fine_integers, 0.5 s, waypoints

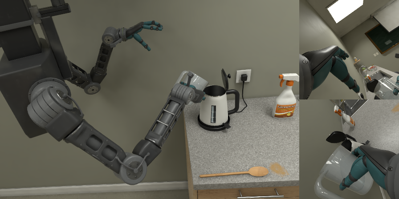R 636 -51 287, 23 95 -22, 73 -32 -61, 96, tips 14 -7 124, 20 111 121, 3 110 124, -14 107 122. L 531 107 522, 71 -41 -57, -49 29 -82, 96, tips 15 12 123, 21 -106 124, 4 -106 125, -13 -107 122. Base. Camera 151 -905 890, 25 80 -55, 92 -37 -13
63596,-5088,28738,-17667,-6078,-8008,9600,1404,-740,12435,1996,11058,12144,300,10968,12439,-1376,10700,12205,53147,10701,52228,-12166,21105,-11011,9600,1505,1201,12308,2109,-10568,12423,400,-10622,12529,-1253,-10689,12155,0,0,0

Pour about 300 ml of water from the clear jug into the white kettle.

64738,-5097,29492,-18032,-5380,-6871,8771,1530,3071,12646,2008,9385,12599,433,9359,12627,-1252,9185,12508,53216,10691,52280,-12159,21099,-11017,9600,1505,1198,12309,2110,-10565,12424,400,-10618,12530,-1254,-10691,12154,-6,5,-1
